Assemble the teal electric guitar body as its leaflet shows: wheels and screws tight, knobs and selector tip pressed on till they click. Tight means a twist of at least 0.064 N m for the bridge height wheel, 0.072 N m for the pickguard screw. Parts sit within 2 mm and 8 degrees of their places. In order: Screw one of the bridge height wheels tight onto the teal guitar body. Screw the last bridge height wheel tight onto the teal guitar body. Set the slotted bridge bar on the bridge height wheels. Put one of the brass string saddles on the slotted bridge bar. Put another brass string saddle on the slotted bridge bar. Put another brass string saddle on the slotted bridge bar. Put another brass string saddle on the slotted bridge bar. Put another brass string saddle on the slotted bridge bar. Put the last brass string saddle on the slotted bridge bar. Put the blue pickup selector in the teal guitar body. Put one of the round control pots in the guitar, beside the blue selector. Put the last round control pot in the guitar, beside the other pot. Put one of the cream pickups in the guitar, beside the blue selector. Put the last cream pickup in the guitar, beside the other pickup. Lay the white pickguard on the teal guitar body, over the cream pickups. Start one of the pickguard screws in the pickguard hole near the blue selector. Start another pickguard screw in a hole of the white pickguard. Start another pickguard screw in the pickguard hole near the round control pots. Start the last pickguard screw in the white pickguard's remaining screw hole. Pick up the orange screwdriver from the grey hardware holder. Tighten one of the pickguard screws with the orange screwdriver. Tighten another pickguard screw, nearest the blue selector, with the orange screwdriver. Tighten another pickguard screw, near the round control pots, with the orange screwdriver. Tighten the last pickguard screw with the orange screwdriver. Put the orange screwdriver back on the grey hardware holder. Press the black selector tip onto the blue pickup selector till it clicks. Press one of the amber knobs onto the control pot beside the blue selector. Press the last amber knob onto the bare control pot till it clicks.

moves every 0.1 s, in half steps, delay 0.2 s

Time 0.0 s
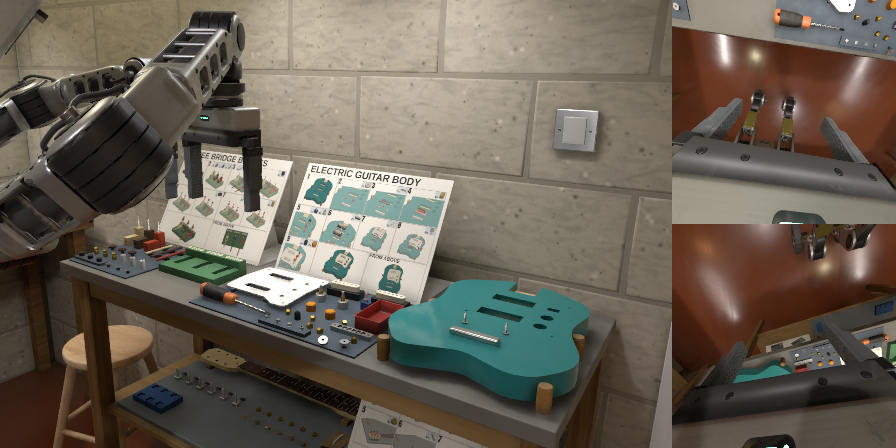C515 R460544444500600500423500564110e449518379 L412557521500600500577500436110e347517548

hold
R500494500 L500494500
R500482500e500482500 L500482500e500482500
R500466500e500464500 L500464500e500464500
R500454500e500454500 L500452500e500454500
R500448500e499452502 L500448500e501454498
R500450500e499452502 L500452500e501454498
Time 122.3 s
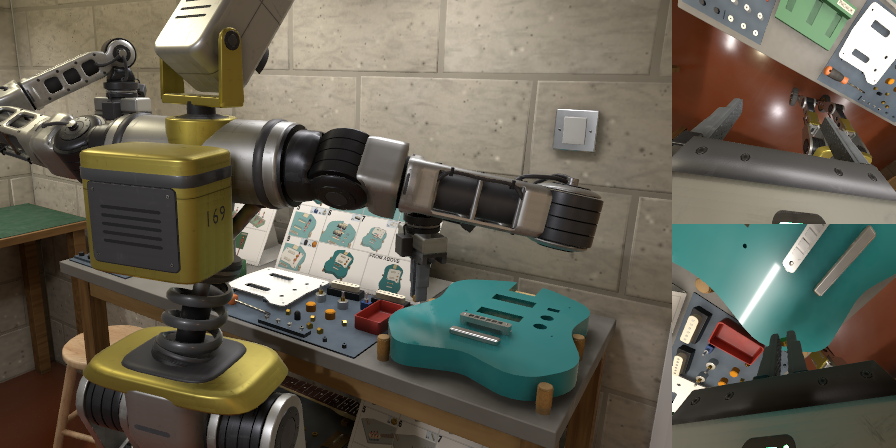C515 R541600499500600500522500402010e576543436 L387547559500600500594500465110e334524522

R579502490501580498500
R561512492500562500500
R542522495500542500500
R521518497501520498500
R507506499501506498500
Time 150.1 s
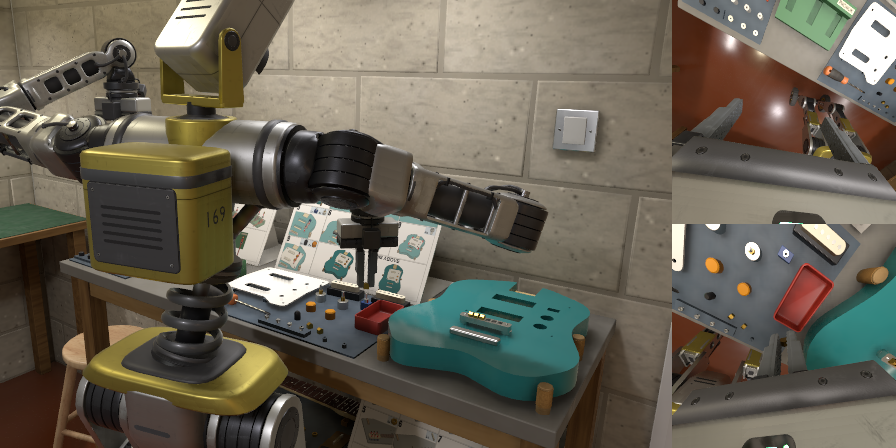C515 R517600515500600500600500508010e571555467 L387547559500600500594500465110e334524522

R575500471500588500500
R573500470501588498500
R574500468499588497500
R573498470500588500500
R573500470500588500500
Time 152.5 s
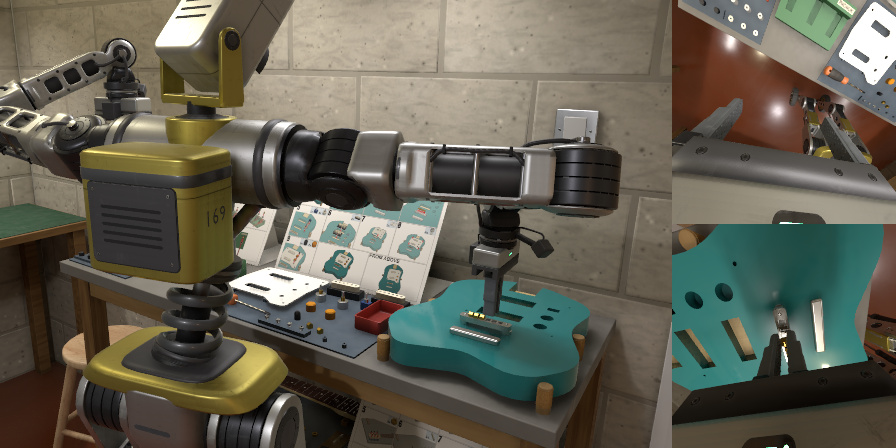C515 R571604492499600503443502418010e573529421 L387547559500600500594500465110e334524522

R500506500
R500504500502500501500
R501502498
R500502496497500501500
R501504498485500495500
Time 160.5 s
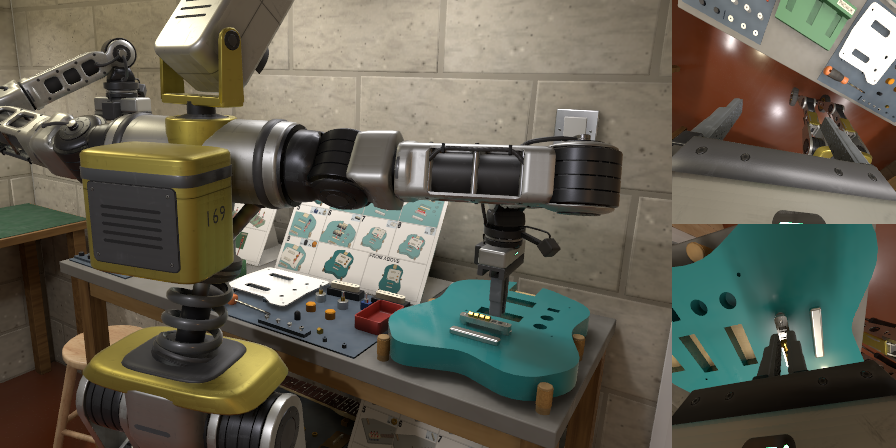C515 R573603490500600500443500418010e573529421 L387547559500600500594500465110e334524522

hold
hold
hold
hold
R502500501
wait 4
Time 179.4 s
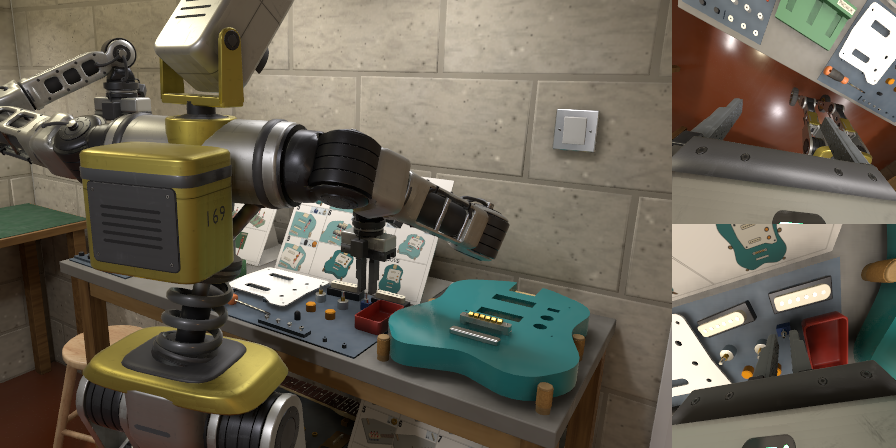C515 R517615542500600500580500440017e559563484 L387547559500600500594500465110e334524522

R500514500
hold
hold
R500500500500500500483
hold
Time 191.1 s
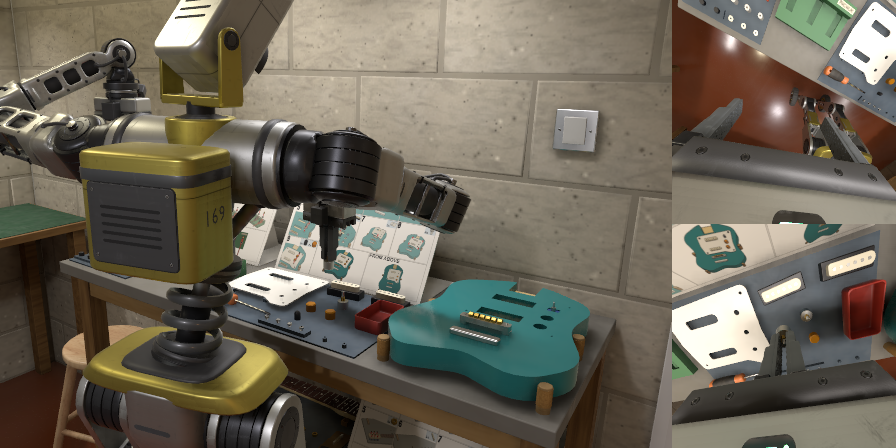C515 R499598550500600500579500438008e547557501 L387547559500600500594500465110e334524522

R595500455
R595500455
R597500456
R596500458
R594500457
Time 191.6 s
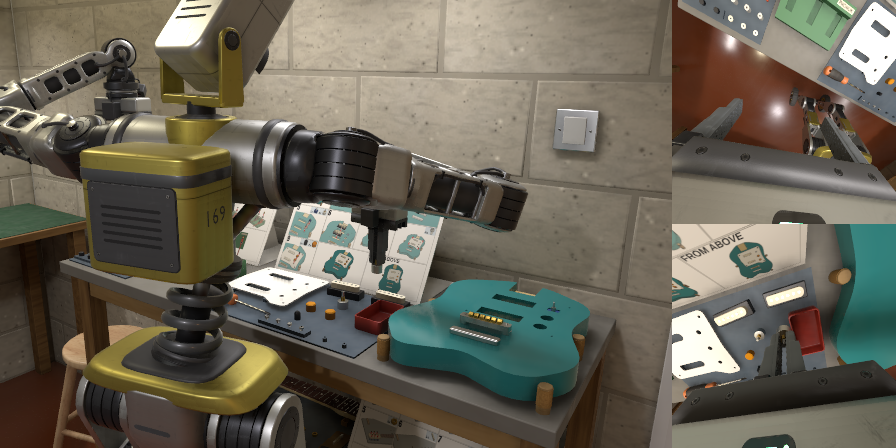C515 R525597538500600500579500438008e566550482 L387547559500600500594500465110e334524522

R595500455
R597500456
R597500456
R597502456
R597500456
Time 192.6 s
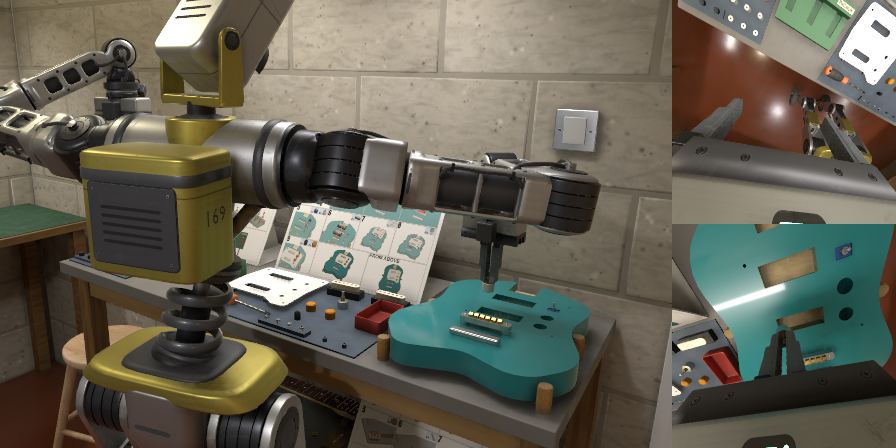C515 R577597514499600500579500438008e577540443 L387547559500600500594500465110e334524522

R590508457
R563528472
R533546484
R511534494
R503512499
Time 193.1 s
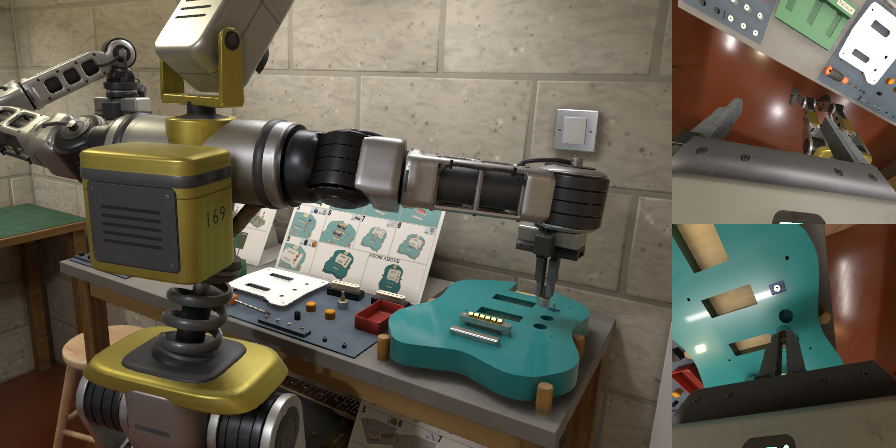C515 R599601504499600500579501438008e576538436 L387547559500600500594500465110e334524522

hold
hold
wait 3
R507504510
R512508517
R509512513
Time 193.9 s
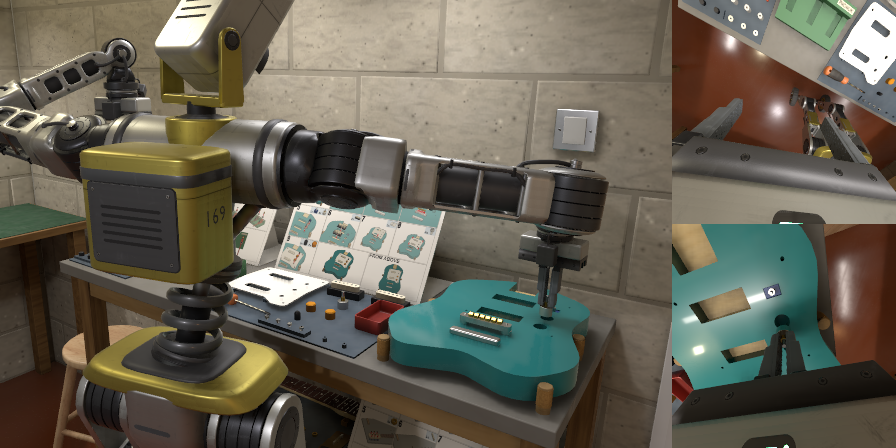C515 R600604503500600500579500438008e576539436 L387547559500600500594500465110e334524522

R504512506
R499512502
R500510500
hold
hold
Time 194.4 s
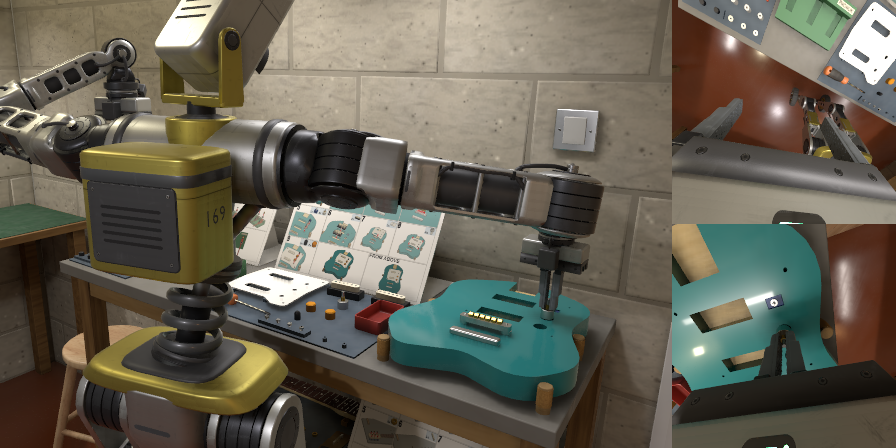C515 R602607506500600500579500438008e576541439 L387547559500600500594500465110e334524522

hold
hold
R500510500
R500520500
R500522500
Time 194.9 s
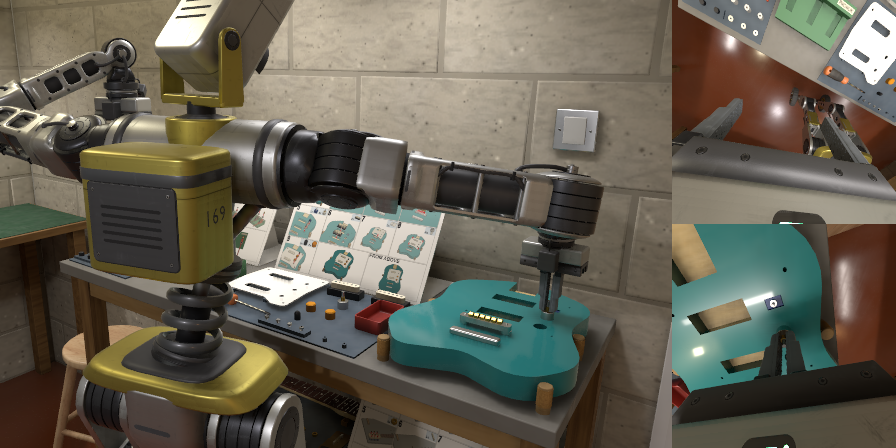C515 R602608506500600500579500438008e576541439 L387547559500600500594500465110e334524522

R500516500
hold
hold
hold
R500500500500500500514
R500500500500500500508
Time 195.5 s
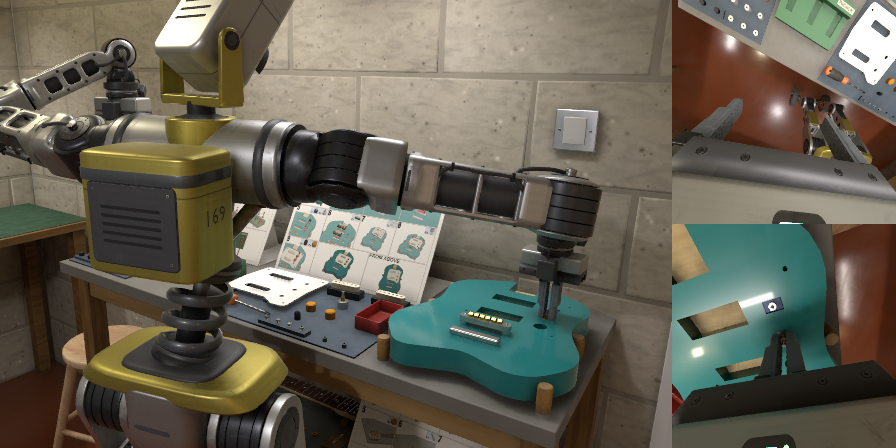C515 R602612506500600500579500438008e576542440 L387547559500600500594500465110e334524522

hold
hold
hold
R500500500500500500504
hold
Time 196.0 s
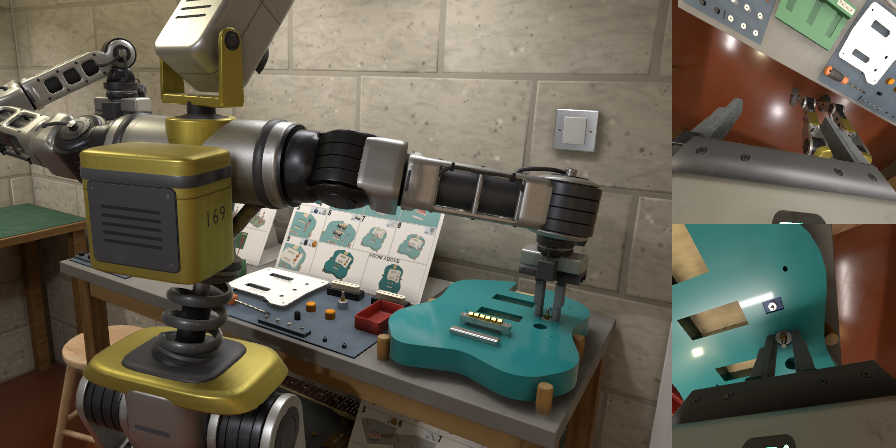C515 R602612506500600500579500438020e576542440 L387547559500600500594500465110e334524522

hold
R498486499
R497458501
R478446510
R441460524
R414480533
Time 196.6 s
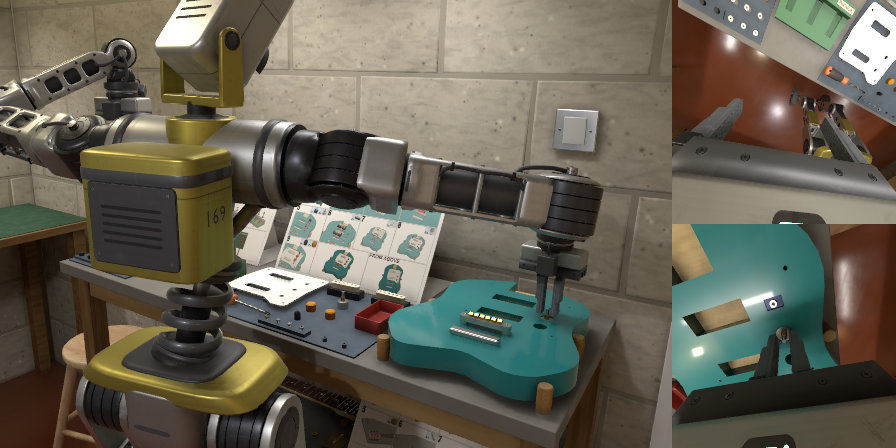C515 R601608506500600500579500438016e576541439 L387547559500600500594500465110e334524522

R404492537
R401498538
R400500536
R400500536e499512541
R401500538
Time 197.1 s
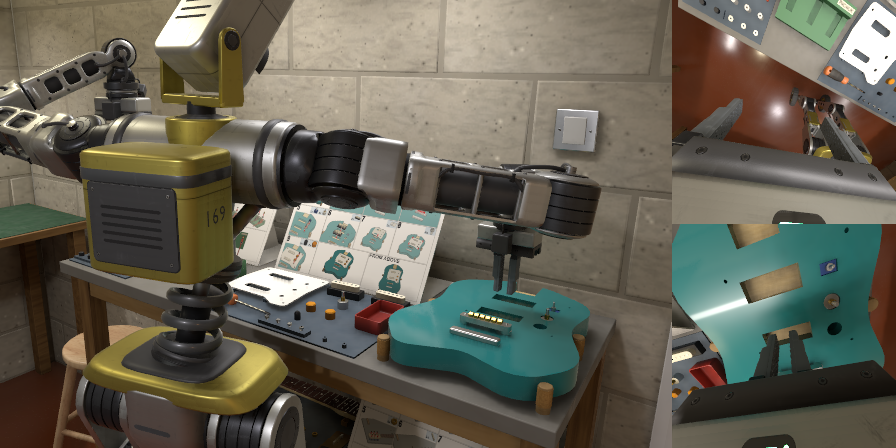C515 R580602515500600500579500438016e576542443 L387547559500600500594500465110e334524522

R403500539500502500504
R401502538
R402500537502500501497
R402500537
R401500538
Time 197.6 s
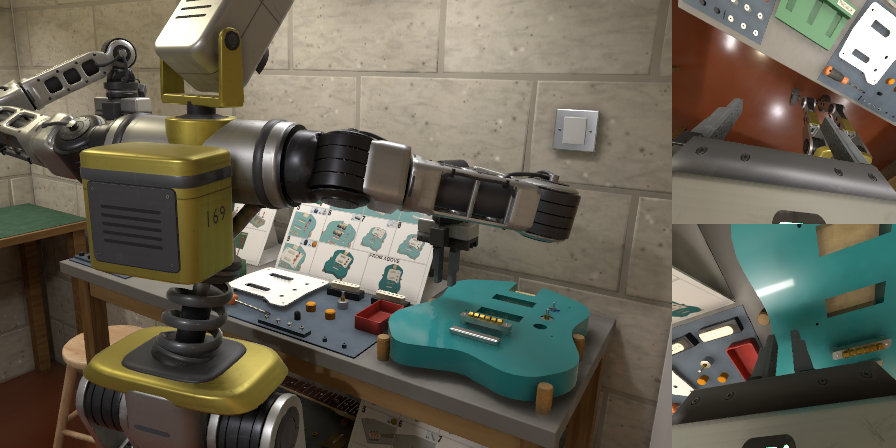C515 R552602525501600500578500438020e575547457 L387547559500600500594500465110e334524522

R399500538
R401500538
R402500537
R405508536500500500504
R409520535
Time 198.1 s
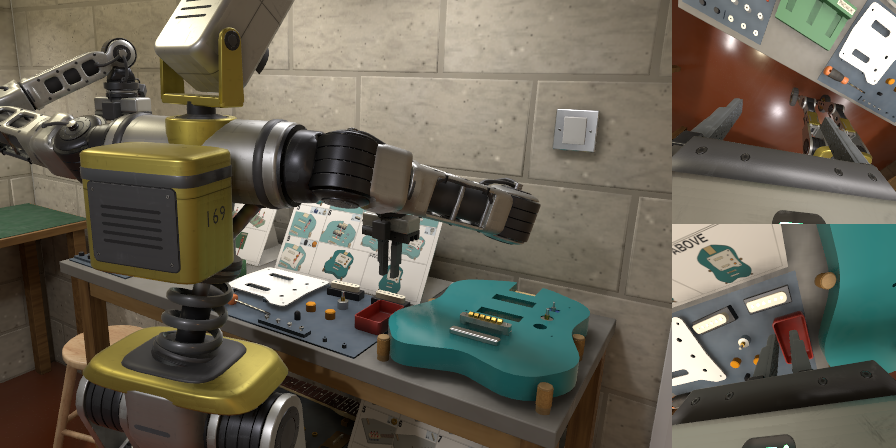C515 R525602536500600501578500438017e567554477 L387547559500600500594500465110e334524522

R428536527
R461554513499500502497e473520521
R487548505
R497524501
hold
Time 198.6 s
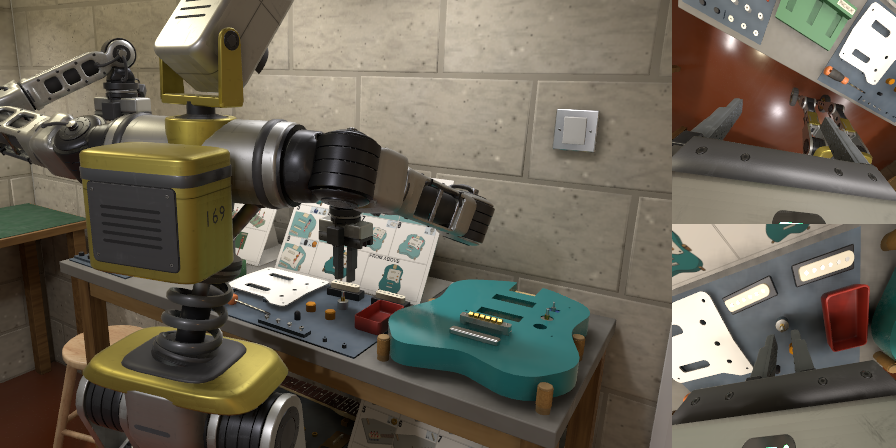C515 R505609543500600500578500438018e555560492 L387547559500600500594500465110e334524522

hold
hold
hold
R500516500
R499530502
R500532500
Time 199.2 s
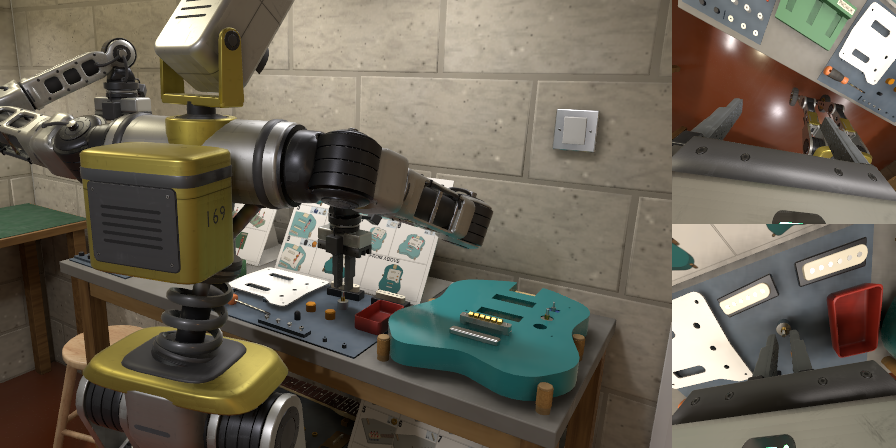C515 R504612543500600500578500438018e555561492 L387547559500600500594500465110e334524522

R500524500
R500514500
hold
hold
R500500500500500500482
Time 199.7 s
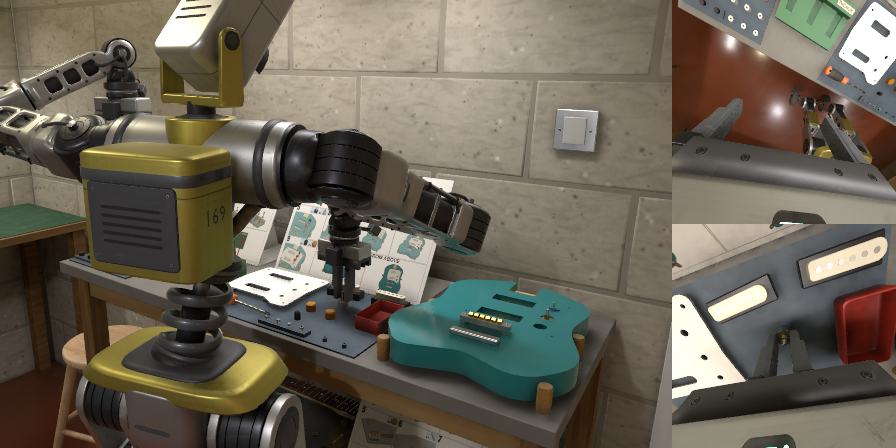C515 R504619544500600500578500438018e554563491 L387547559500600500594500465110e334524522

hold
hold
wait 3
R500470500
R500440500
R503418499
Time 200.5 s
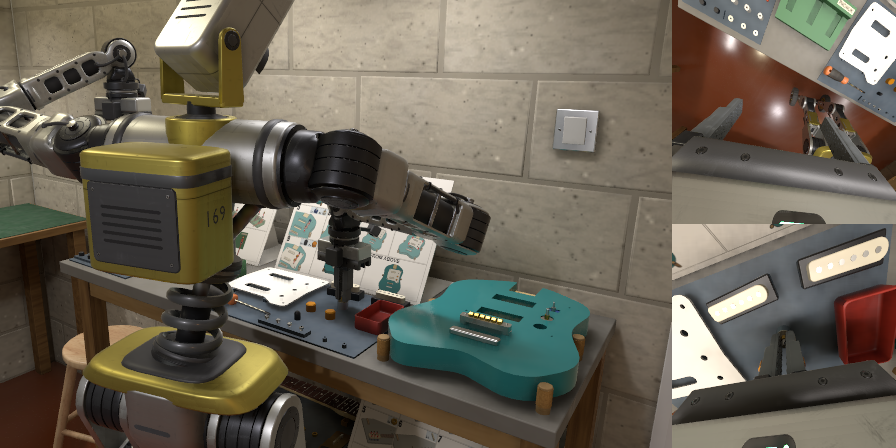C515 R504619544500600500578500438008e554563491 L387547559500600500594500465110e334524522

R510410493
R536428479
R564454466
R582478456
R588494452
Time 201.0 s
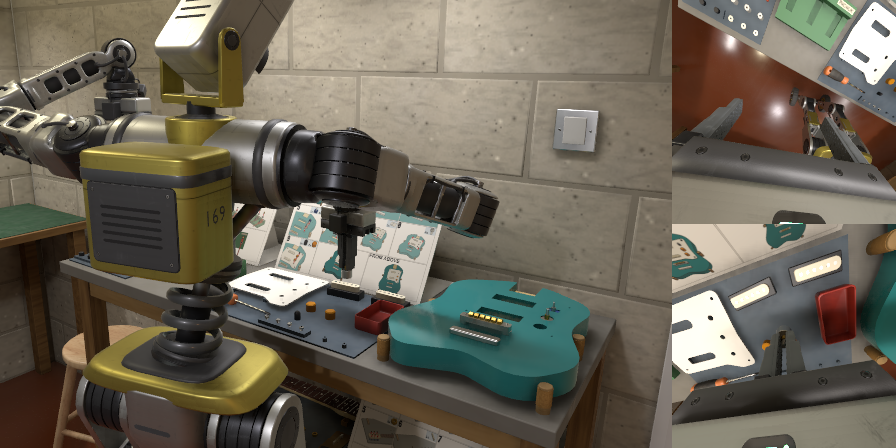C515 R508599542500600500578500438008e558555491 L387547559500600500594500465110e334524522

R589502450
R589500450
R589500450
R588500452
R588500452
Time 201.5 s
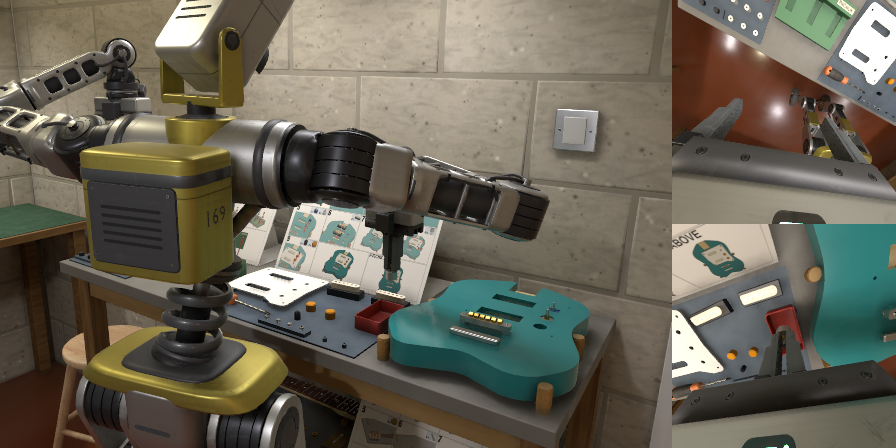C515 R531597529500600500578500438008e571550469 L387547559500600500594500465110e334524522

R590500451
R590500451
R589500450
R588500452
R590500453
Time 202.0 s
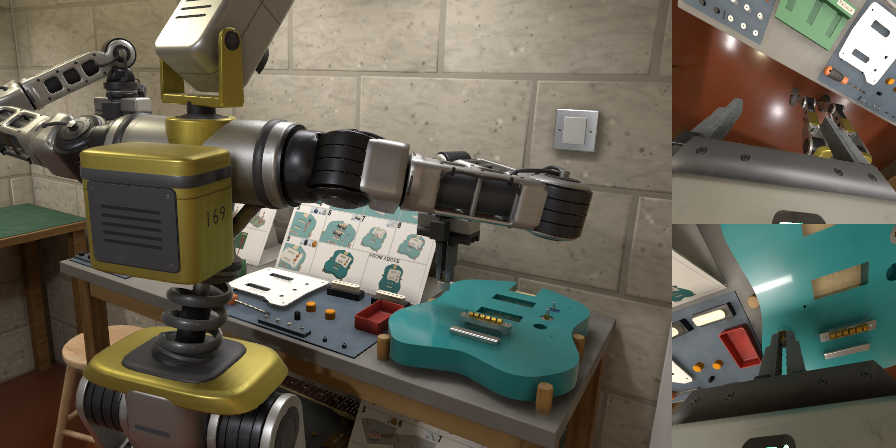C515 R556597515500600500578500438008e576543446 L387547559500600500594500465110e334524522

R589500450
R589500450
R588504452
R582510456
R556530468
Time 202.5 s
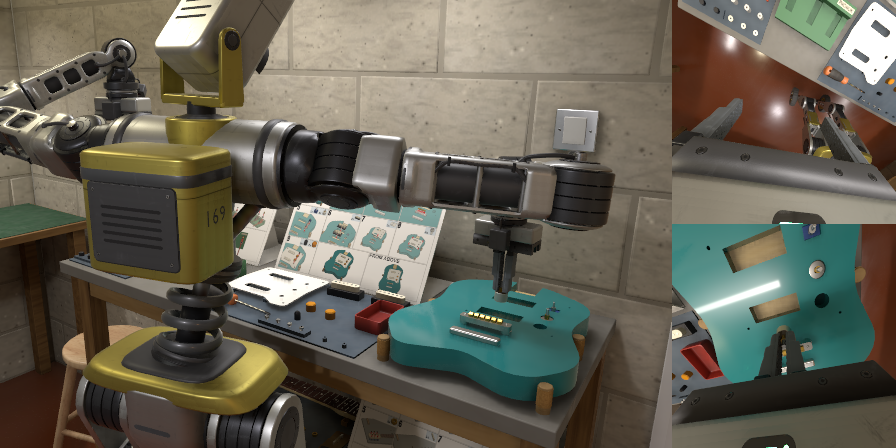C515 R580597501500600500578500438008e575535430 L387547559500600500594500465110e334524522

R530544483
R511532494
hold
hold
hold
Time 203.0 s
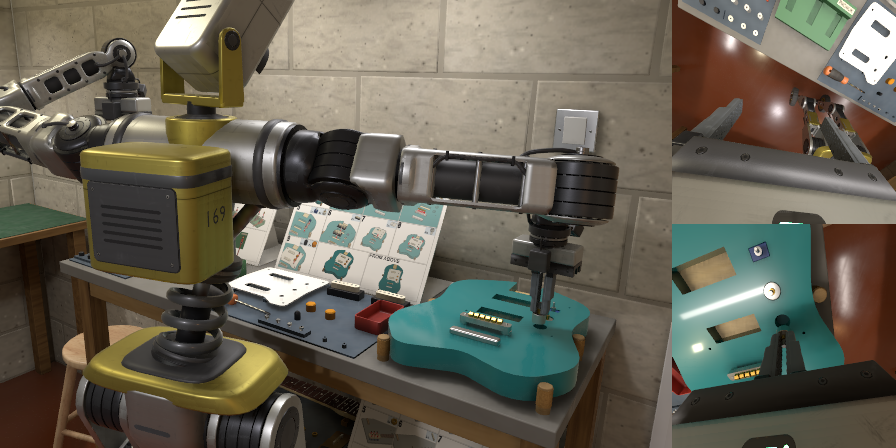C515 R593604494500600500578500438008e574533426 L387547559500600500594500465110e334524522

R500500500
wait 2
R507506508
R512510517
R509512513
R505512504
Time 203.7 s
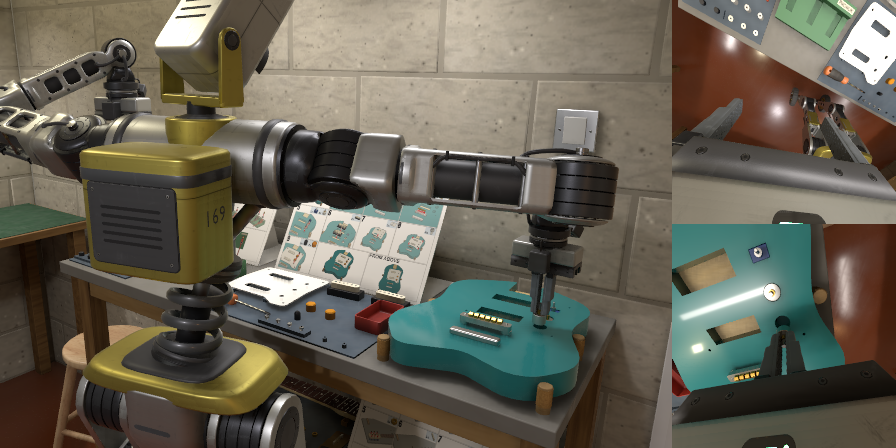C515 R594604495500600500578500438008e575534427 L387547559500600500594500465110e334524522

R500512500
R498510499
hold
hold
hold
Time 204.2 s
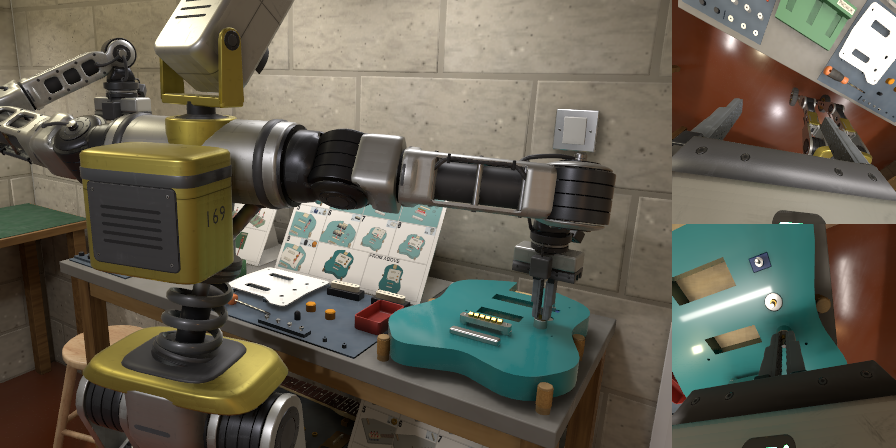C515 R595607496500600500578500438008e575536429 L387547559500600500594500465110e334524522

R500510500
R500520500
R499522502
R499514502
R500506500
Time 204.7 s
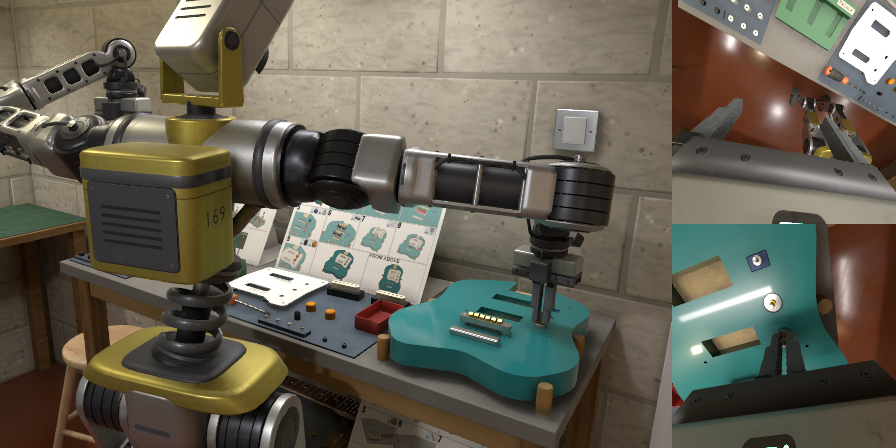C515 R595610496500600500578500438008e575536429 L387547559500600500594500465110e334524522

R500502500
hold
hold
R500500500500500500514
R500500500500500500508
hold
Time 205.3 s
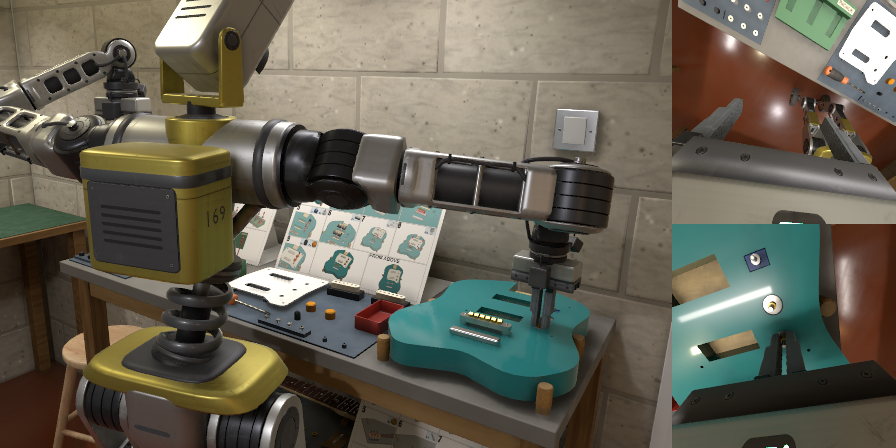C515 R595612496500600500578500438008e575537430 L387547559500600500594500465110e334524522

hold
R500486500
R497458501
R479446517500486500500
R449460540500462500505
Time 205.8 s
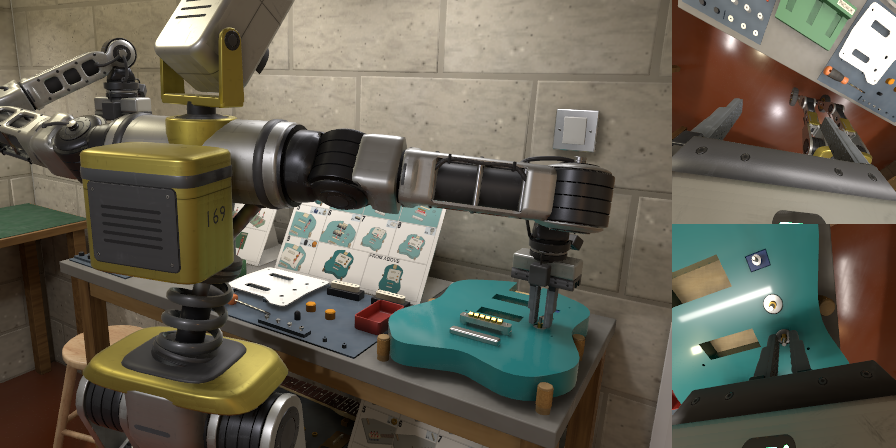C515 R595609496500600500578500438016e575537430 L387547559500600500594500465110e334524522

R426480556500446500503
R419492562500440500500e507520547
R415498565500438500500
R415500565500438500500
R414502564500438500504
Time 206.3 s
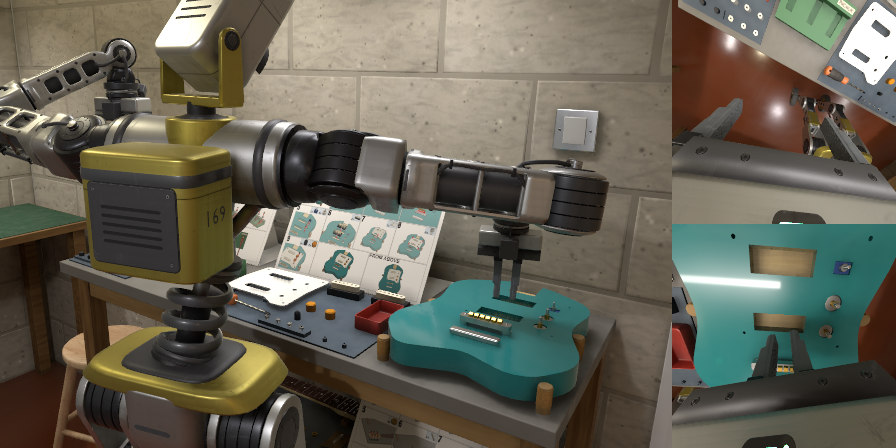C515 R579602509500600500597500475019e576539436 L387547559500600500594500465110e334524522

R415500565500438500500
R415500565499438502500
R415500565499440502500
R415500565500440500503
R414500564502438501500
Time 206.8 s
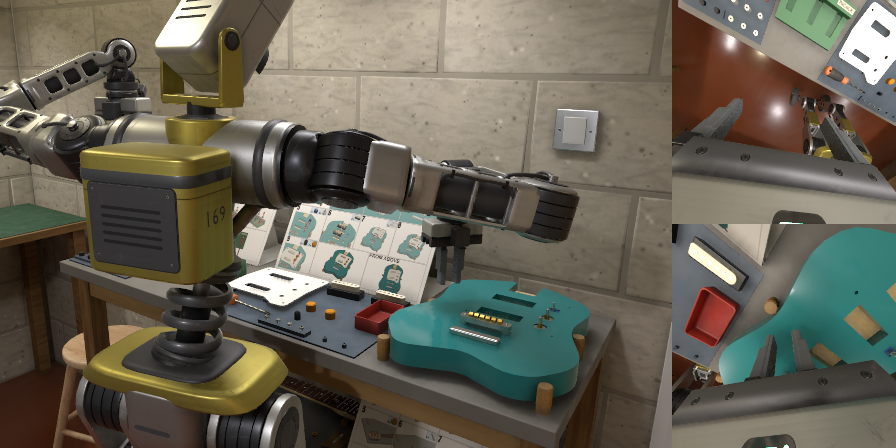C515 R555602527500600500594500534023e575547456 L387547559500600500594500465110e334524522

R419508562502438501500
R422522559500440500500e465510576
R439538547500454500500
R467554524
R490550507502496501504
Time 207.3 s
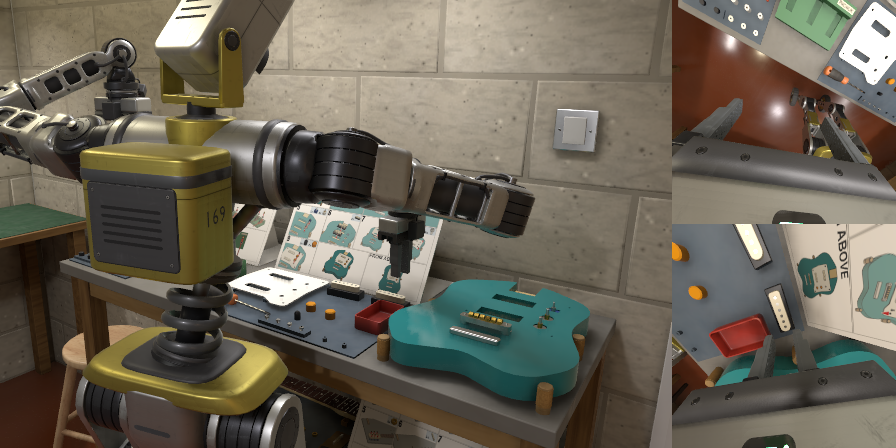C515 R533605544500600500561500579026e567552478 L387547559500600500594500465110e334524522

R500526500
R500506500500500500497
hold
hold
hold
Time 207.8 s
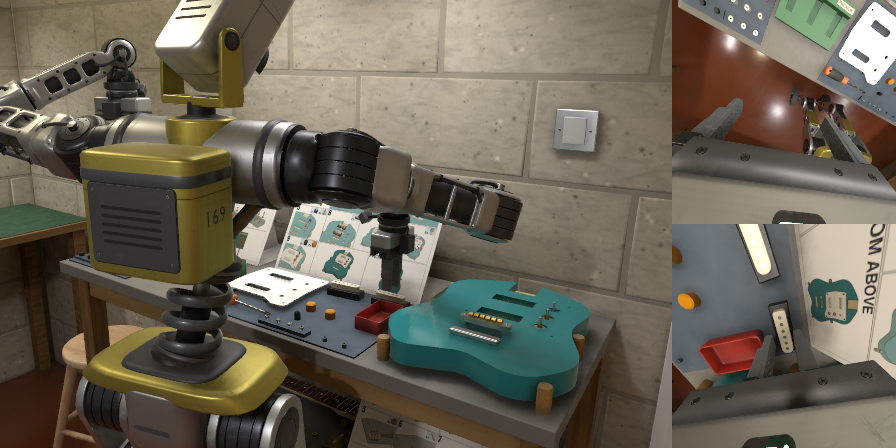C515 R530613546500600500556500583027e564555482 L387547559500600500594500465110e334524522

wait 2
R501514498
R501528498
R500530500
R500522500
R500512500
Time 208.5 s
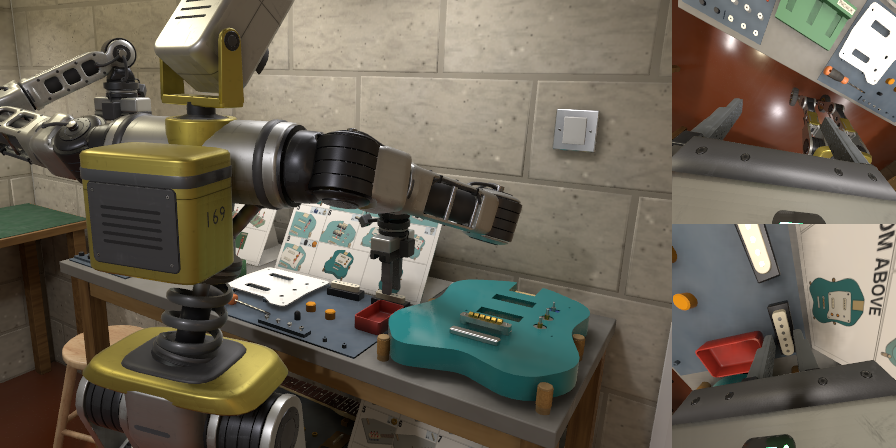C515 R531616546500600500557500582027e564556482 L387547559500600500594500465110e334524522

hold
hold
R500500500500500500473
hold
hold
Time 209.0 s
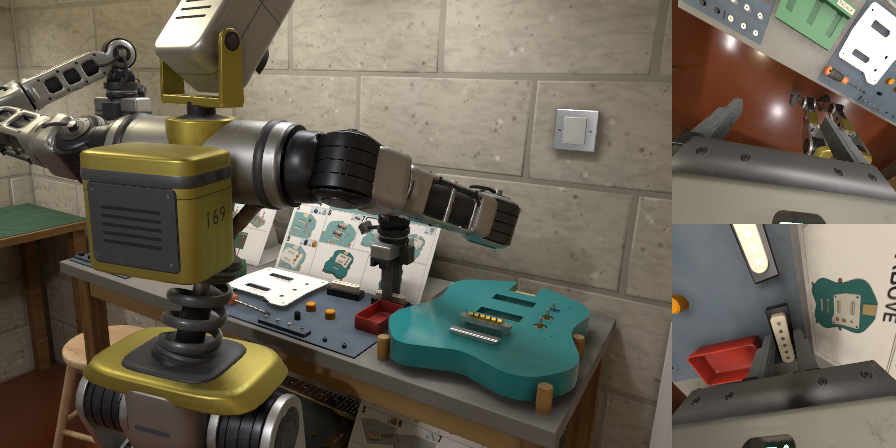C515 R531619546500600500557500582027e563558482 L387547559500600500594500465110e334524522

hold
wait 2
R500472500
R500442500
R502416501
R510410498
